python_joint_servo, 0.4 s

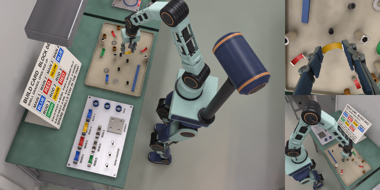R joints 21 28 -9 120 10 31 25, 401 -206 94, 4 -1 -100, 89 46 3, 45. Torso joints 429. Base. Camera 256 789 1641, 0 -43 -90, -97 -21 10
arm.servo_j([0.375, 0.481, -0.162, 2.089, 0.168, 0.548, 0.428])
arm.gripper.move(0.045)
torso.move(0.429)
base.move(0.000, 0.000, 0.000)

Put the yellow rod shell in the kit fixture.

arm.servo_j([0.171, 0.393, -0.111, 2.251, 0.126, 0.455, 0.508])
arm.gripper.move(0.036)
